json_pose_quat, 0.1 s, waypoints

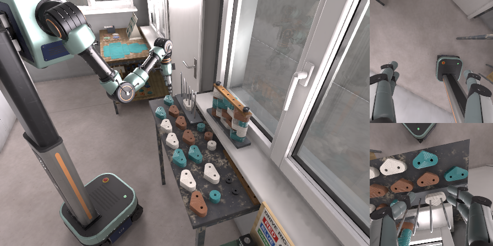R 494 -298 180, 9 -2 -100, 66 75 4, 63, tips 0 -41 146, 12 39 147, -12 39 147. L 424 327 176, 0 0 -100, 0 -100 0, 126, tips 0 75 145, 12 -74 147, -12 -74 147. Base. Camera -295 -1039 782, 61 49 -62, 62 -78 0
{"right": {"position": [0.494, -0.298, 0.180], "rotation": [0.044, 0.354, 0.934, 0.005], "gripper": 0.063, "thumb": [0.000, -0.041, 0.146], "index": [0.012, 0.039, 0.147], "middle": [-0.012, 0.039, 0.147]}, "left": {"position": [0.424, 0.327, 0.176], "rotation": [0.000, 1.000, 0.000, 0.000], "gripper": 0.126, "thumb": [0.000, 0.075, 0.145], "index": [0.012, -0.074, 0.147], "middle": [-0.012, -0.074, 0.147]}, "base": [0.000, 0.000, 0.000]}

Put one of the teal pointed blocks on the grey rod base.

{"right": {"position": [0.484, -0.291, 0.169], "rotation": [0.037, 0.457, 0.889, 0.010], "index": [0.012, 0.040, 0.147], "middle": [-0.012, 0.040, 0.147]}, "base": [0.000, 0.000, 0.001]}
